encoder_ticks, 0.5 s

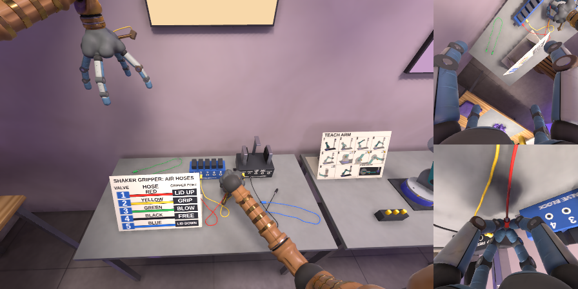R joints 43 16 -74 96 -10 -72 17, 733 -113 72, 60 -10 -79, 77 34 54, 10, tips 0 -16 179, 19 4 178, 0 13 176, -13 0 177. L joints 46 106 -78 76 -77 105 -56, 765 336 657, 0 0 -100, 0 -100 0, 195, tips 0 110 179, 110 0 179, 0 -110 179, -110 0 179. Torso joints 516. Base. Camera 120 -1 964, 72 -3 -70, -4 -100 0
2536,2234,1205,3136,1936,1229,2246,10,0,-16,179,19,4,178,0,13,176,-13,0,177,2572,3258,1160,2914,1176,3242,1406,195,0,110,179,110,0,179,0,-110,179,-110,0,179,516,0,0,2048

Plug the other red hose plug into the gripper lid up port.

2649,2209,1166,3167,2032,1333,2128,7,0,-13,177,15,0,176,0,13,176,-13,0,177,2572,3257,1159,2914,1176,3242,1406,195,0,110,179,110,0,179,0,-110,179,-110,0,179,516,0,0,2048
